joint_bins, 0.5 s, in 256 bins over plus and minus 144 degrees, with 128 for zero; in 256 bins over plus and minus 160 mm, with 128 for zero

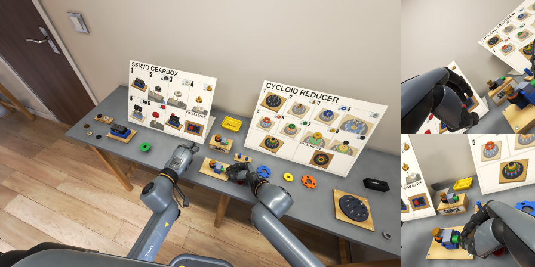R joints -10 33 -41 112 -2 -30 102, 467 -56 37, 18 80 -57, 91 -36 -21, 0, tips 17 38 123, 24 52 124, 6 44 74, -13 40 66. L joints -27 3 -22 105 -54 3 45, 494 95 86, 69 -17 -70, -66 25 -71, 31, tips 16 -23 124, 26 -71 125, 6 -70 124, -13 -40 67. Torso joints 721. Base. Camera 126 11 671, 63 9 -77, 14 -99 0

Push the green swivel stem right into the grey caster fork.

128 128 128 128 128 128 128 0 127 122 130 128 136 131 128 128 130 128 128 130 128 128 128 128 128 128 128 83 128 128 128 128 128 128 128 128 128 128 128 128 128 128 128 128
